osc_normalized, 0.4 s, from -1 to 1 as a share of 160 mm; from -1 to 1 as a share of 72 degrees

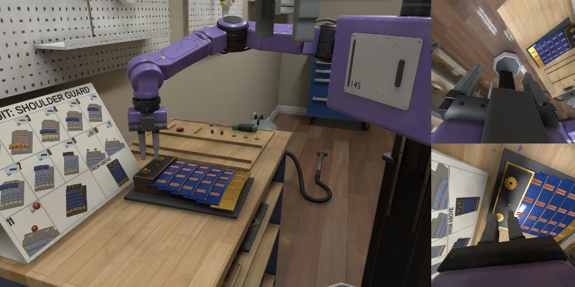R 617 -242 104, 1 0 -100, -99 17 -1, 22. L 485 157 434, 0 0 -100, 0 -100 0, 94. Base. Camera 762 610 462, -34 -87 -36, -93 36 1

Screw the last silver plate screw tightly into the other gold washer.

[-0.191, -0.163, 0.047, 0.001, -0.004, 0.219, 0.52, 0.000, 0.000, 0.000, 0.000, 0.000, 0.000, -1.00, 0.000, 0.000, 0.000]
